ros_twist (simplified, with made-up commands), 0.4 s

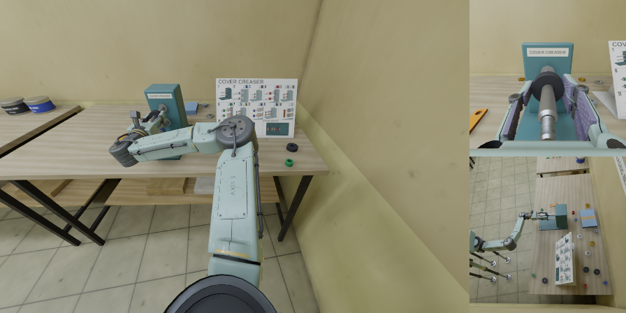R 924 194 170, 98 -18 0, -18 -98 0, 52. Base. Head -12 40. Camera 239 -17 477, 75 -15 -64, -20 -98 0

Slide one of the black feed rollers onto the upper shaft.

twist: {linear: {x: 0.002, y: 0.000, z: 0.000}, angular: {x: 0.00, y: 0.00, z: 0.00}}
gripper: {position: 0.074}
cmd_vel: {linear: {x: 0.000, y: 0.000}, angular: {z: 0.000}}
head: {pan: 0.00, tilt: 0.00}
